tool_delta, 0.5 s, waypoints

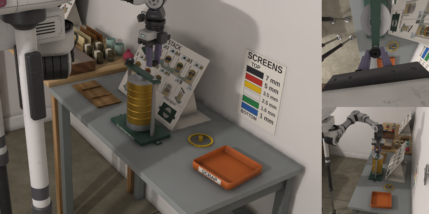R 7 659 1611, 0 100 0, 68 0 74, 29. Base. Camera 959, 2 46 89, 100 -5 0

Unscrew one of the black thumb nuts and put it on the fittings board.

R615517485500499562490
